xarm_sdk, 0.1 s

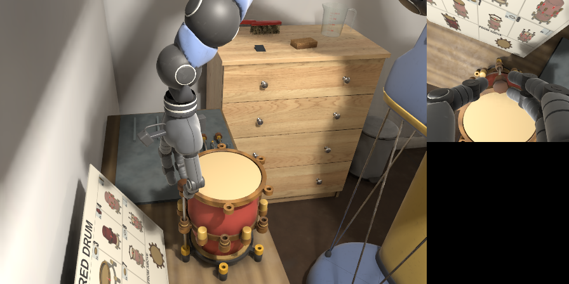R 821 114 274, 0 0 -100, 28 -96 0, 32, tips 0 -28 177, 15 26 178, -15 27 178. Base. Camera 889 672 782, -19 -79 -58, -98 21 3
arm.set_servo_cartesian([820.6, 114.2, 274.2, 179.8, 0.2, 16.4])
arm.set_gripper_position(177)
arm.move_thumb(0.0, -27.8, 176.5)
arm.move_index(15.2, 26.1, 178.3)
arm.move_middle(-15.2, 26.6, 178.3)
base.move(0.0, 0.0, 0.0)

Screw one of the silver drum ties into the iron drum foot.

arm.set_servo_cartesian([819.7, 112.4, 274.0, 179.9, 0.2, 40.4])
arm.set_gripper_position(180)
arm.move_thumb(0.0, -27.0, 176.5)
arm.move_index(15.2, 26.6, 178.1)
arm.move_middle(-15.2, 26.2, 178.2)
base.move(0.0, 0.1, 0.0)
